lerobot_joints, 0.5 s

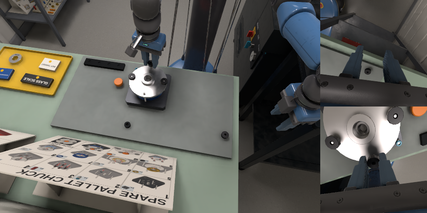R joints -14 1 109 0 -110 -161, 424 -131 114, 0 0 -100, -8 -100 0, 24. L joints 11 18 90 0 -108 -81, 534 303 129, 0 0 -100, 94 34 0, 41. Torso joints 811. Base. Camera 853 40 659, -44 -14 -89, -29 96 -1
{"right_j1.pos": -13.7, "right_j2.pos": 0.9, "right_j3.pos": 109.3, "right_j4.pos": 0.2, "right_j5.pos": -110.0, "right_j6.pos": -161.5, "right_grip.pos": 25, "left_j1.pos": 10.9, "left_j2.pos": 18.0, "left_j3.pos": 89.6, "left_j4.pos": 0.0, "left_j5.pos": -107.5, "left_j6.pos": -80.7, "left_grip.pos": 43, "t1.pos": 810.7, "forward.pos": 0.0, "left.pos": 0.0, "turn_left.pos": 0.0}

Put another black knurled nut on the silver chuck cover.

{"right_j1.pos": -13.8, "right_j2.pos": 0.6, "right_j3.pos": 108.3, "right_j4.pos": 0.2, "right_j5.pos": -108.7, "right_j6.pos": -161.4, "right_grip.pos": 11, "left_j1.pos": 10.9, "left_j2.pos": 18.0, "left_j3.pos": 89.6, "left_j4.pos": 0.0, "left_j5.pos": -107.5, "left_j6.pos": -80.7, "left_grip.pos": 43, "t1.pos": 810.7, "forward.pos": 0.0, "left.pos": 0.0, "turn_left.pos": 0.0}
